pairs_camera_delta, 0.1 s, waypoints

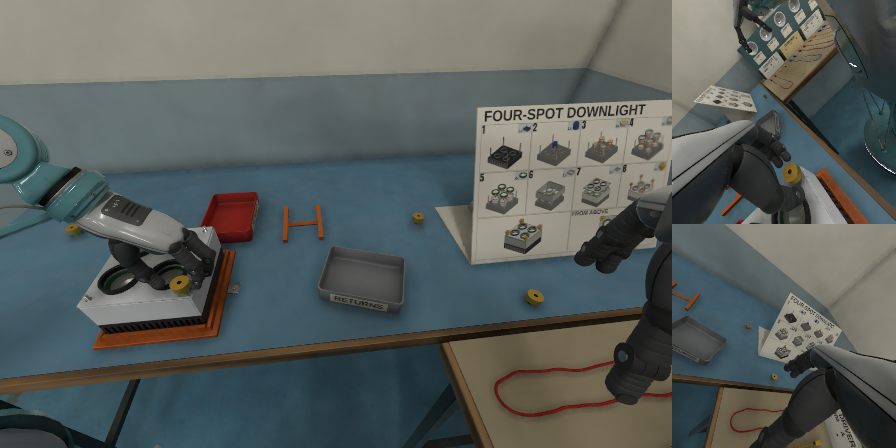R 208 64 211, 0 75 66, 46 -59 67, 96, tips 15 -12 123, 21 106 124, 4 106 125. L -227 79 393, 0 75 66, -100 5 -6, 39, tips 16 -21 124, 21 -74 125, 4 -76 125. Base. Camera 438, 0 -75 -66

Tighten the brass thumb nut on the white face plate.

R: position x=+0 y=+0 z=+0 | L: position x=+0 y=+1 z=+0 rotation rx=+0.1 ry=+0.3 rz=+0.2 grip=+3 thumb thumb_x=+0 thumb_y=+3 thumb_z=+0 index index_x=+0 index_y=-1 index_z=+0 middle middle_x=+0 middle_y=+0 middle_z=+0 | base forward=+0 left=+0 turn_left=+0.0
